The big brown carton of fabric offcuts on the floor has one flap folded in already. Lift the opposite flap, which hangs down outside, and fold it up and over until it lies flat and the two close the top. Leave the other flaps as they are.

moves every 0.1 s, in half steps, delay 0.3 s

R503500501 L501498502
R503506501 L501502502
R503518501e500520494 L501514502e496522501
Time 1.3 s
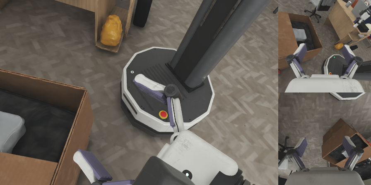C557 R476568413500600500556500417096e476436420 L505551273437538568553457573096e572466268

R503532501e501536496 L501530502e496538501
R504546501e500548494 L501546504e496550499
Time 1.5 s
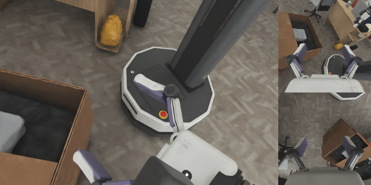C557 R476569413500600500556500417096e476436420 L505552273437538568553457573096e572467268

R504556501e495558489 L501554502e492558500
R504556501e495558489 L503552501e494558500
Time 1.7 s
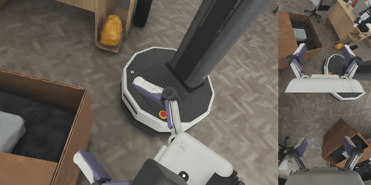C557 R476572413500600500556500417096e476439420 L505555273437538568553457573096e572470268

R503548501e498550492 L501544502e496550501
R503542501e499546496 L503540503e496548501
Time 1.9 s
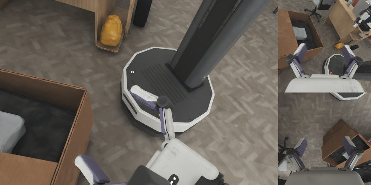C557 R476578413500600500556500417096e475445419 L505561273437538568553457573096e572476268

R503540501e501544496 L501538504e496546501
R503542501e501544496 L501538502e496546501
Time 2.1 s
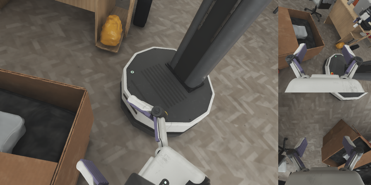C557 R476583413500600500556500417096e475450419 L505566273437538568553457573096e572481268

R503538501e503542497 L501536502e498544501
R503530501e507532502 L501528502e501536502
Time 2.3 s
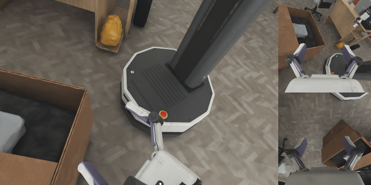C557 R476587413500600500556500417096e475455419 L505570273437538568553457573096e572485268

hold
L503500501
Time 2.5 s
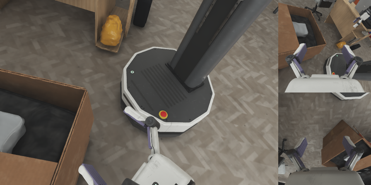C557 R476592413500600500556500417096e475459419 L505575273437538568553457573096e572489268

hold
hold
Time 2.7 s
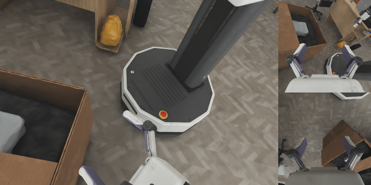C557 R476593413500600500556500417096e476461420 L505576273437538568553457573096e572491268

hold
hold
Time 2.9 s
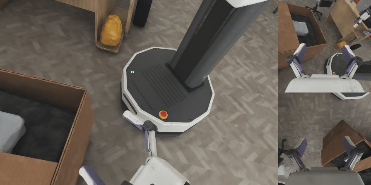C557 R476593413500600500556500417096e476460420 L505576273437538568553457573096e572491268

L492522502490498488500
L484548503480496477500
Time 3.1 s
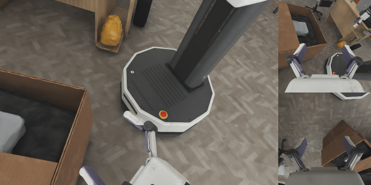C557 R476593413500600500556500417096e476460420 L505576273437538568553457573096e572491268

L480560504474496470500
L483558505474496470500
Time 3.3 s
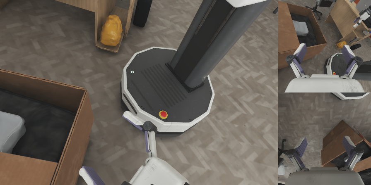C557 R476593413500600500556500417096e476460420 L504578273438541567551457574096e571491269

L485556505474494470500
L485558507474494470500
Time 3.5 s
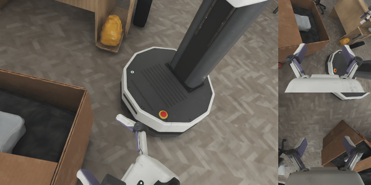C557 R476593413500600500556500417096e476460420 L502585273442553562546459579096e567491271

L487558506474494470500
L488558508472494471500
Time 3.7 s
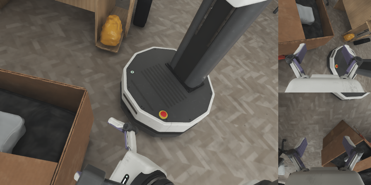C557 R476593413500600500556500417096e476460420 L500591273447564556540461583096e563491274

L490560509473494473500
L491562513473492473500
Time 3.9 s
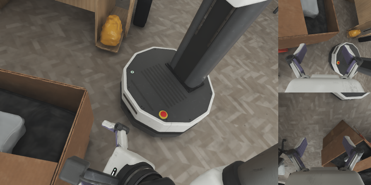C557 R476593413500600500556500417096e476460420 L499597274454574549534464587096e558492277

L492564515471492475500
L495566518470492476500
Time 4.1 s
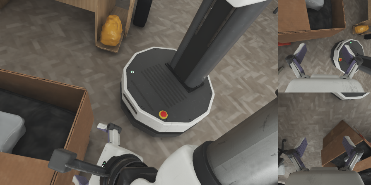C557 R476593413500600500556500417096e476460420 L497604274461583540529470591096e553493281

L498570521468492478500
L502576527466490479500
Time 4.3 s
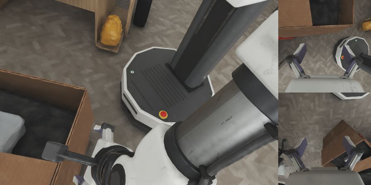C557 R476593413500600500556500417096e476460420 L496611276468590531524476594096e547495285

L506582534466490483500
L513588542465490488500
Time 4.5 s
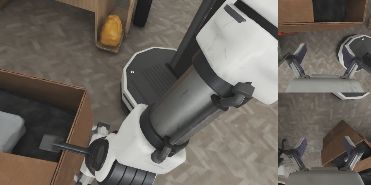C557 R476593413500600500556500417096e476460420 L496618278475595520520485597096e542498290

L519590549467490495500
L523590554471492501500
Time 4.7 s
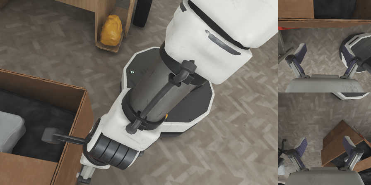C557 R476593413500600500556500417096e476460420 L496627281481598508516495599096e536503297

L525582553479494506500
L524570551487496512500
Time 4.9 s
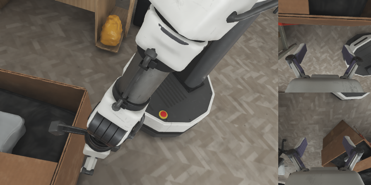C557 R476593413500600500556500417096e476460420 L498637286483598496512507599096e531509303

L525566555491496518500
L526572563494496523500
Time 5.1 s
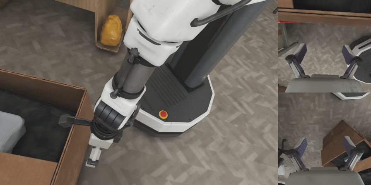C557 R476593413500600500556500417096e476460420 L500646291482598487510515598096e528517308

L524576570498498528500
L519576576503500530500
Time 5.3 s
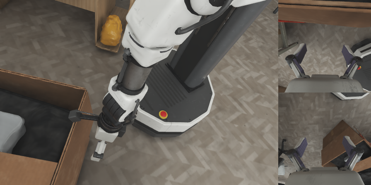C557 R476593413500600500556500417096e476460420 L502653297477596483507519598096e527523311

L512574580508500533500
L503572583511500534500
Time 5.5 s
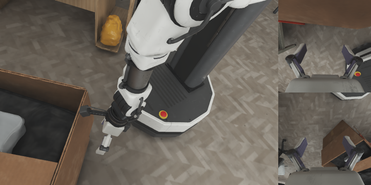C557 R476593413500600500556500417096e476460420 L504661304468593482505520598096e526531314

L497568585511502534500
L492564588511502536500
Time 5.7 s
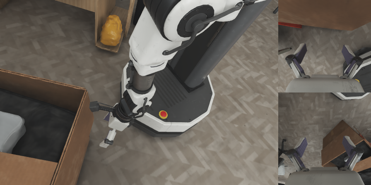C557 R476593413500600500556500417096e476460420 L505668312458589484503518598096e527542317

L488556590514502538500
L485552593514502538500
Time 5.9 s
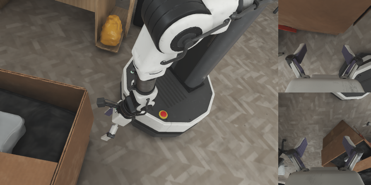C557 R476593413500600500556500417096e476461420 L504676321447584488501515599096e530552321

L479544594514504538500
L475536594514504538500
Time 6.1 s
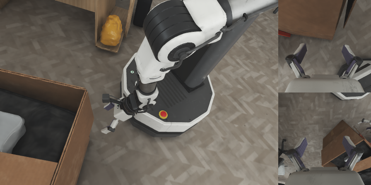C557 R476593413500600500556500417096e476461420 L503682331436577492500510599096e533563325

L477524576511502530500
L489512539
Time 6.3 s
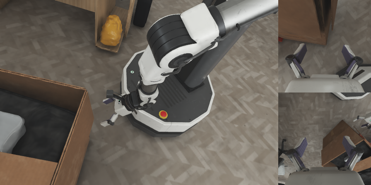C557 R476593413500600500556500417096e476461420 L500687341427568496500505600096e538573330

L499502509
hold
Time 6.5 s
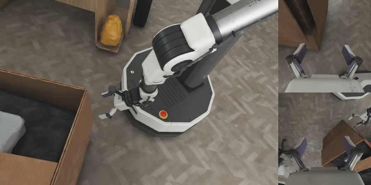C557 R476593413500600500556500417096e476461420 L497690350420559500500501600096e544581335

hold
hold
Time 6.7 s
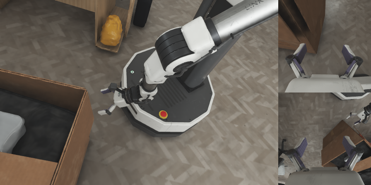C557 R476593413500600500556500417096e476461420 L497690351419558500500500600096e545582337

L501500497501500502500
L493502498501506502500
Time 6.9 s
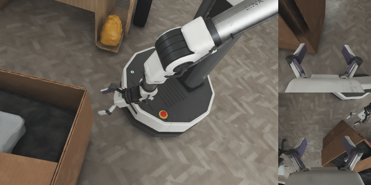C557 R476593413500600500556500417096e476461420 L497690351419558500500500600096e545582336

L479504498500514500500
L466506498499518498500
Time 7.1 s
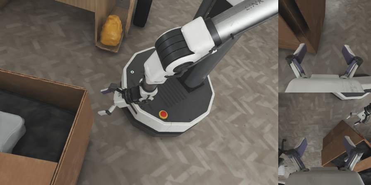C557 R476593413500600500556500417096e476461420 L497690351418558500500500600096e545582336

L461506502499516496500
L461502504501512496500
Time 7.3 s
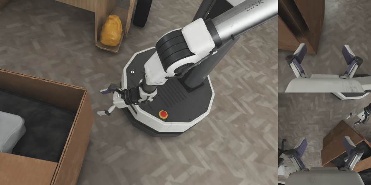C557 R476593413500600500556500417096e476461420 L495691351418557504505500600096e546583336

L464498505501508497500
L470498505
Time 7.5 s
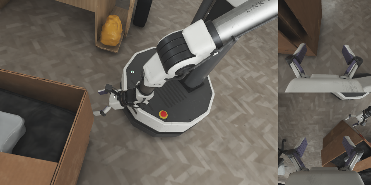C557 R476593413500600500556500417096e476461420 L491692351419558508511501599096e546583335

L476498505
L486492509499504503500
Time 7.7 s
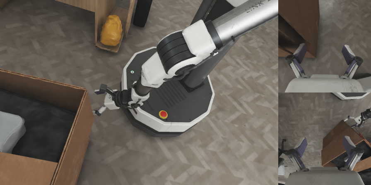C557 R476593413500600500556500417096e476461420 L486692351420559511514500599096e546584336

L500482521500510506500
L511468536501516510500
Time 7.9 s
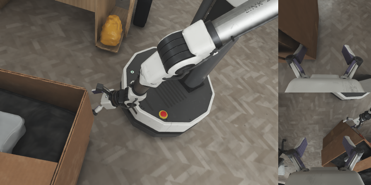C557 R476593413500600500556500417096e476461420 L484692352420559512514500599096e547584337

L518454551503522516500
L522442558504528520500
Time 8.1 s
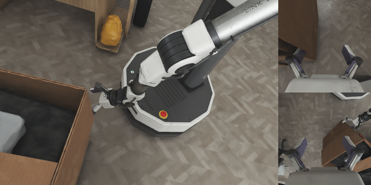C557 R476593413500600500556500417096e476461420 L483691354420558514518500598096e546583337

L522432556503530522500
L522424550503532524500
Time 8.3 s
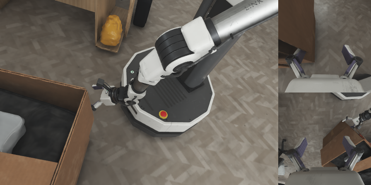C557 R476593413500600500556500417096e476461420 L485686359418554520525501597096e543580337

L519418542504532526500
L518410530502532527500
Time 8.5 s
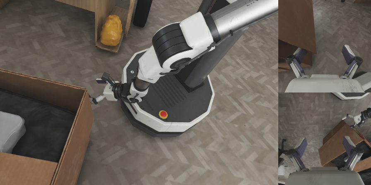C557 R476593413500600500556500417096e476461420 L487680365417548529535502594096e540577336

L514402519500532527500
L510400505498528526500
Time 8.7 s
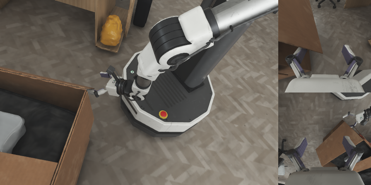C557 R476593413500600500556500417096e476461420 L490671369417540539545505589096e537572335

L506402492497522524500
L502410480493516519500
